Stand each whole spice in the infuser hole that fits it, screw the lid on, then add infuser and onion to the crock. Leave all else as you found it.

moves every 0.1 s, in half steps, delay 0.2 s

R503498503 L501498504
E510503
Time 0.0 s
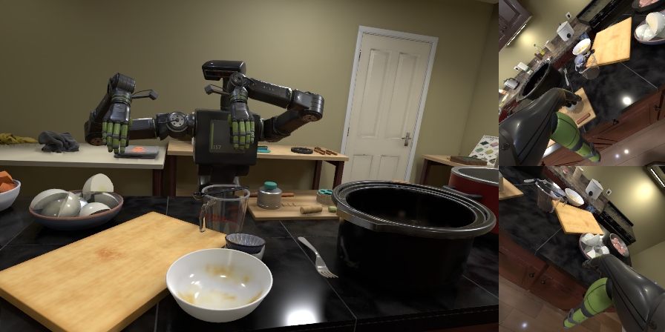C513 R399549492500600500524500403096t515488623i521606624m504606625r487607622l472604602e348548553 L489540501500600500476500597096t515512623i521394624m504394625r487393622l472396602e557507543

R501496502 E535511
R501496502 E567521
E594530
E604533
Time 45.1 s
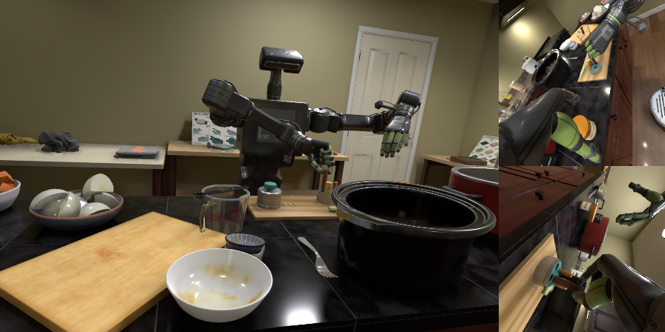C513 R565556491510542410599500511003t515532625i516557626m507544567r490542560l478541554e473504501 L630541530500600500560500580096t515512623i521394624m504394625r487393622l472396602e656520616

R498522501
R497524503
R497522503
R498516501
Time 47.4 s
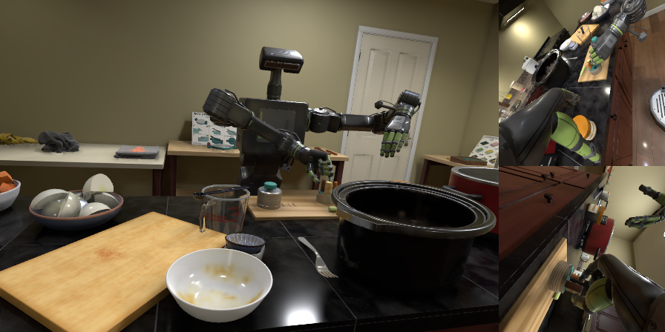C513 R565564491510542410599500511016t515525625i515567626m507545570r490542562l479539557e474510500 L630541530500600500560500580096t515512623i521394624m504394625r487393622l472396602e656520616

R496486499m500500502r500500502
R497466495m500500502e497468505
R499456485506508499500r500499501e497460505
R500462471520520501500m500499501r500499501e504466507
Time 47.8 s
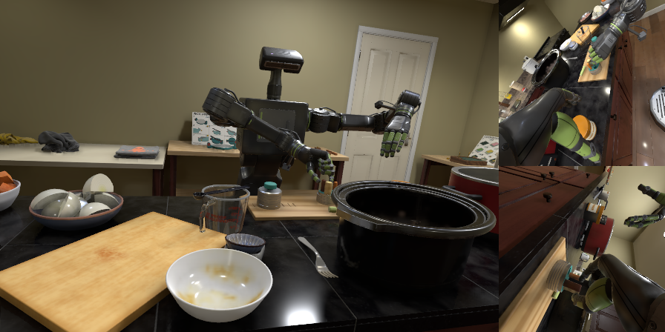C513 R565561490510542410599500511015t515526625i515567626m506545572r490541565l479539559e473507501 L630541530500600500560500580096t515512623i521394624m504394625r487393622l472396602e656520616

R502472466533532501500m500499501e515472507
R503482468539538499500e519484504
R505490470541540493500m500500501e522494503
R502496472539540491500e520502501
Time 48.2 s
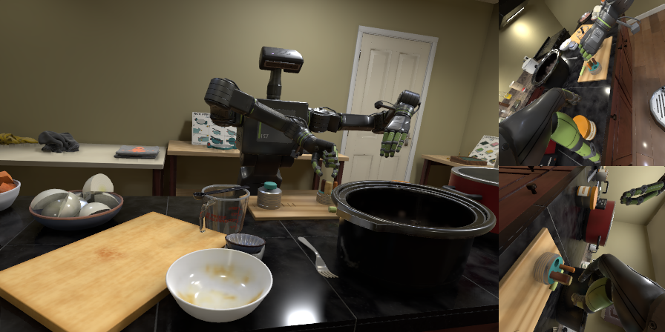C513 R565556484491561421599500489014t515526625i515567626m506544573r490540566l479539559e475501502 L630541530500600500560500580096t515512623i521394624m504394625r487393622l472396602e656519616

R500498473540540489500e518508500
R498500473539540484500
R498502475537540482500
R498502475536542479500
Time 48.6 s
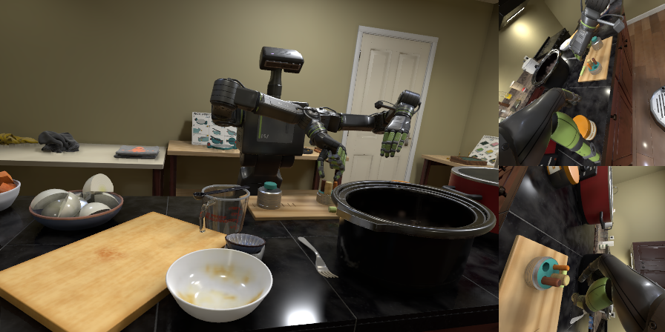C513 R565556478478583449591499459014t515526625i515567626m506544574r490540566l479539559e478503502 L630541530500600500560500580096t515512623i521394624m504394625r487393622l472396602e656520616

R498504475534540477500
R497506477531540474500
R495506476529542472500
R493508478528540469500e487524495
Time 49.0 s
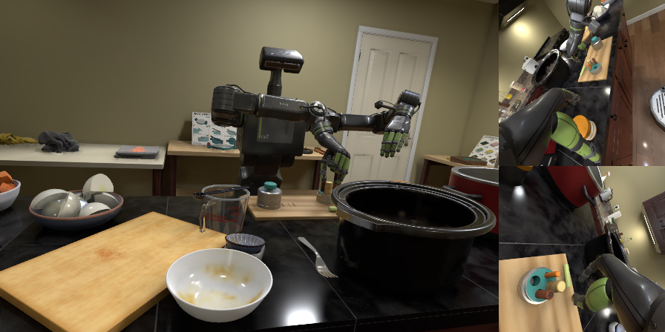C513 R565558473482596480574500433014t515526625i515567626m506544574r490540566l479539559e478508501 L630541530500600500560500580096t515512623i521394624m504394625r487393622l472396602e656520616

R490510479524540467500
R490512479521540464500
R492516480519540463500
R492518482517540463500
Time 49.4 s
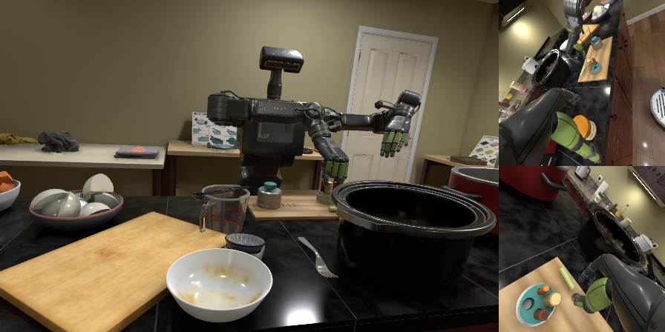C513 R565562469508600503546499411014t515526625i515567626m506544574r490540566l479539559e474515500 L630541530500600500560500580096t515512623i521394624m504394625r487393622l472396602e656519616

R491520484513540462500
R491524486510538463500
R493526488507530471500e481534502
R496528491502518482500
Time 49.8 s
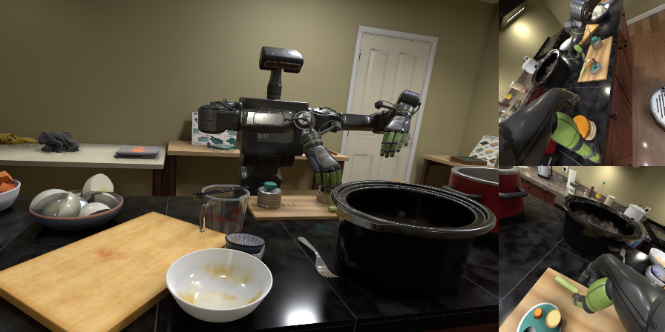C513 R565566465533594507521500402014t515526625i515567626m506544574r490540566l479539559e467524499 L630541530500600500560500580096t515512623i521394624m504394625r487393622l472396602e656519616

R499522496500508492500
R498510500
hold
hold
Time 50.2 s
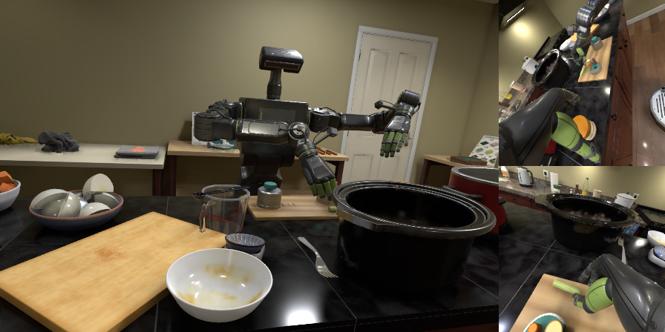C513 R565571464542591505512500401014t515526625i515567626m506544574r490540566l479539559e465528500 L630541530500600500560500580096t515512623i521394624m504394625r487393622l472396602e656519616

R496510501500500498500t500499500i500502500
R496524501
R496528501
R498522501t500499500
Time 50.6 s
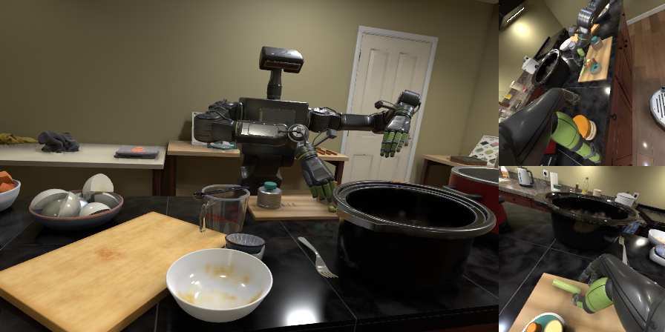C513 R565574464542590505512500401015t515526625i515568626m506544574r490540566l479539559e465530500 L630541530500600500560500580096t515512623i521394624m504394625r487393622l472396602e656519616

R500512502
hold
hold
hold
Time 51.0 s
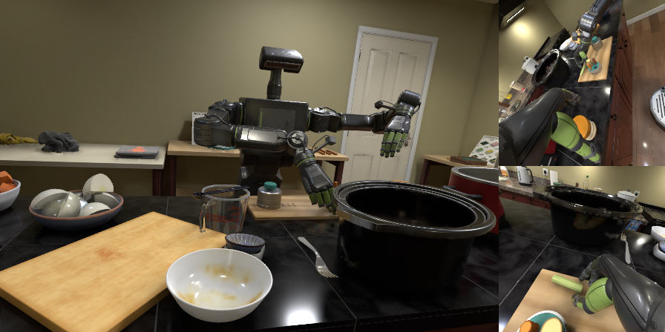C513 R565577464542590505512500401016t515525625i515569626m506544574r490540566l479539559e465532500 L630541530500600500560500580096t515512623i521394624m504394625r487393622l472396602e656519616

hold
hold
R498500501
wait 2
Rt500506500i500494500
R498498501
Ri500493500
R498498501t499505500i500493500
Rt500505500i501493500
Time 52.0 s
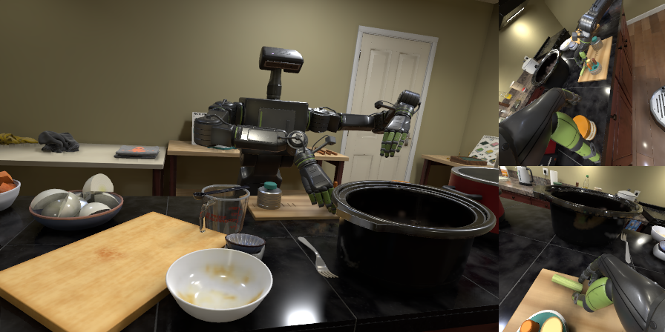C513 R565577464542591505512500401008t515530625i516563626m506544574r490540566l479539559e465532500 L630541530500600500560500580096t515512623i521394624m504394625r487393622l472396602e656519616

Rt500501499i500497499
Rt500506498i501493497m500500499
Rt501510497i502490496m500500497r500500497l500501498
Ri501492497l501500497
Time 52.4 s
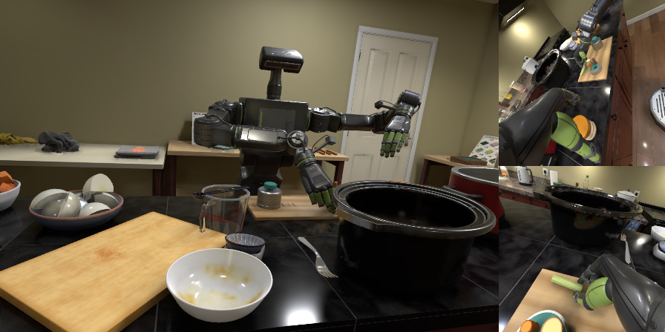C513 R565577464542591505512500401006t515530625i516560626m506544574r490540566l479539559e465532500 L630541530500600500560500580096t515512623i521394624m504394625r487393622l472396602e656519616

Rt500507498i500496499m500500497r500500497l501501497
Rm500500497r500500497l501501498
Rm500500497l500501498
Rt501506499m500500497r500501498
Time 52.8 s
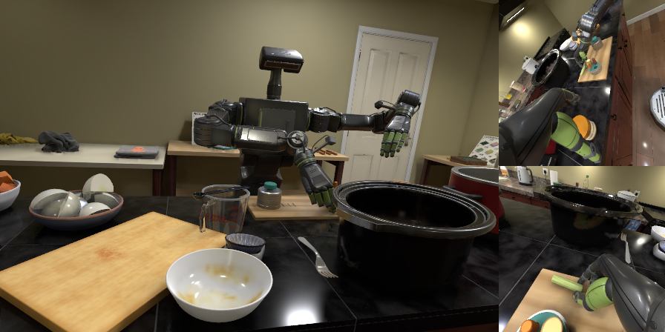C513 R565577464542591505512500401006t515531624i516560626m506544570r490541562l479540556e465532500 L630541530500600500560500580096t515512623i521394624m504394625r487393622l472396602e656519616

hold
hold
hold
hold
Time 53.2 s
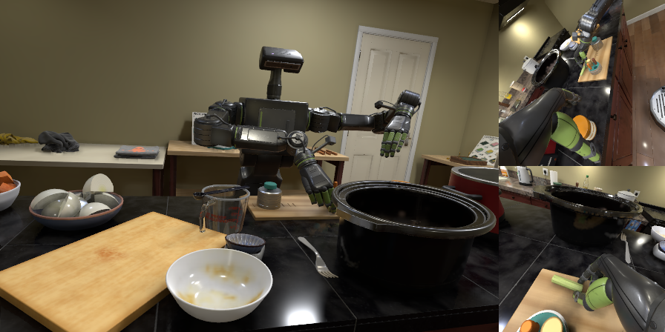C513 R565577464542590505512500401006t515531625i515560626m506544567r490541560l479540555e465532500 L630541530500600500560500580096t515512623i521394624m504394625r487393622l472396602e656519616

hold
R498496501
R498490501
R498482501
R498476501
R498478501
hold
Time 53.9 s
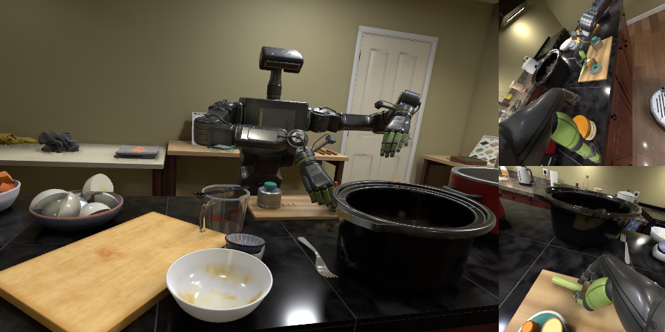C513 R565575464542590505512500401006t515531625i515560626m506544567r490541560l479540555e465531500 L630541530500600500560500580096t515512623i521394624m504394625r487393622l472396602e656519616

hold
hold
R498480501500498502500
R500462502501494506500e505466497
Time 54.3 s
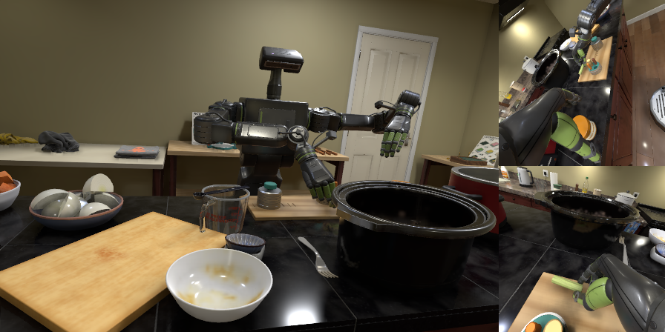C513 R565573464542590505512500401006t515531625i515560626m506544567r490541560l479540555e465530500 L630541530500600500560500580096t515512623i521394624m504394625r487393622l472396602e656519616

R501450504498482516500
R504448507494470527500
R506448510490462535500
R506454510486460536500
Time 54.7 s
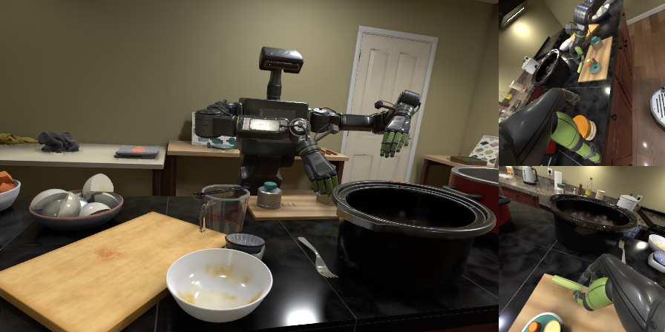C513 R565565464533594508522500402006t515531625i515560626m506544567r490541560l479540555e468521499 L630541530500600500560500580096t515512623i521394624m504394625r487393622l472396602e656520616

R506458512484460535500
R505462515482460535500
R504464517478460532500
R504466519476460531500
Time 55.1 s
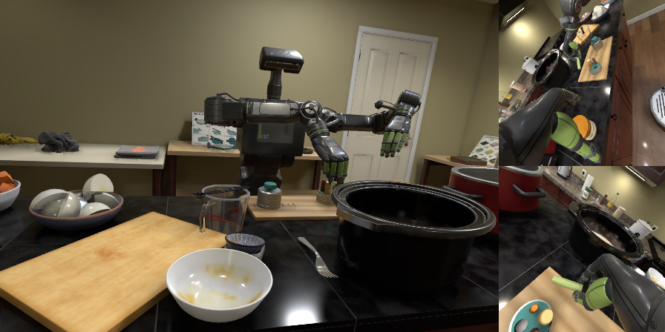C513 R566556466505600503550500413006t515531625i515560626m506544567r490541560l479540555e476511500 L630541530500600500560500580096t515512623i521394624m504394625r487393622l472396602e656520616

R505470524473460529500e521460509
R504472526471460526500e512462509
R502474529470460524500
R501478531468460521500
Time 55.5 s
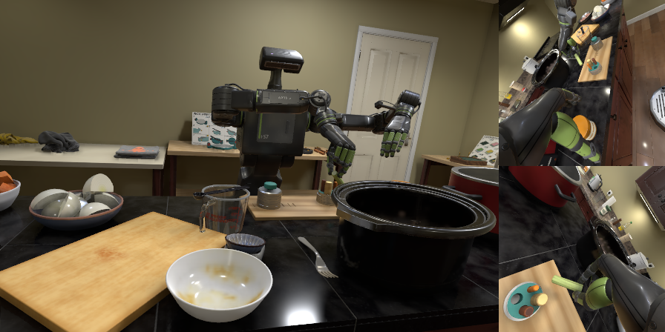C513 R567549469484597481574499433006t515531625i515560626m506544567r490541560l479540555e479503502 L630541530500600500560500580096t515512623i521394624m504394625r487393622l472396602e656519616

R501482533467460519500
R500484537465460517500
R499488541464460514500
R498492543462462512500
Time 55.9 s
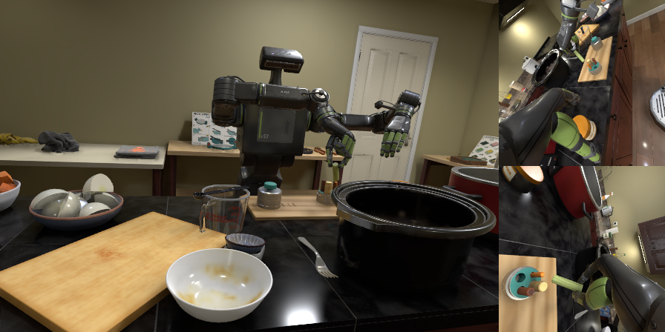C513 R568544476480583449593499463006t515531625i515560626m506544567r490541560l479540555e478498503 L630541530500600500560500580096t515512623i521394624m504394625r487393622l472396602e656519616

R500496543463462508500
R500500545464460506500
R497506547465462502500e484502498
R497512547467468499500e490506498
